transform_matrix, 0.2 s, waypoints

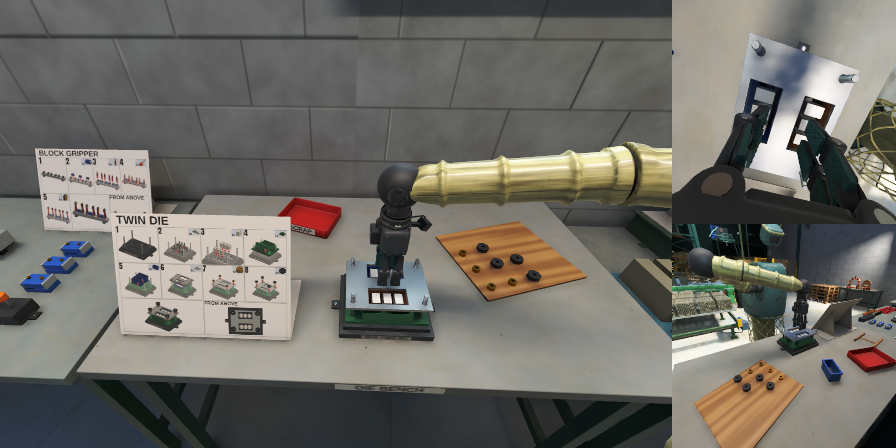R 614 -131 145, 0 -1 -100, -100 5 0, 49. Base. Camera 136 -2 659, 79 -1 -62, -1 -100 0
matrix: -0.047 -0.999 0.003 0.614 -0.999 0.047 -0.007 -0.131 0.006 -0.003 -1.000 0.145; gripper: 0.049
base: 0.000 0.000 0.000

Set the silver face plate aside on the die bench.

matrix: -0.045 -0.999 0.005 0.613 -0.999 0.045 0.002 -0.133 -0.002 -0.004 -1.000 0.118
base: 0.001 0.000 0.000
